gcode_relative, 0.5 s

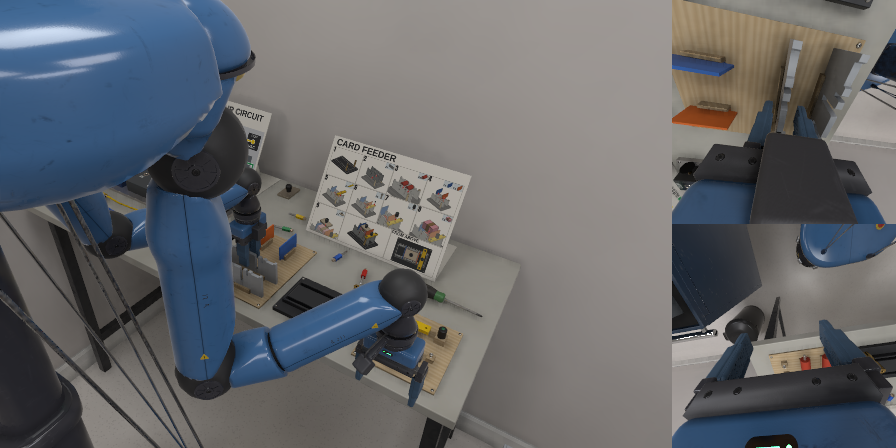R 274 -420 131, 0 0 -100, 0 100 0, 94. L 490 73 61, 0 1 -100, -100 2 0, 32. Base. Camera -264 -582 855, 73 39 -57, 50 -86 5

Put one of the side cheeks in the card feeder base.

T2 G91 G1 X1.8 Y-0.2 Z-4.2 A0.0 B0.0 C0.5 S0.2
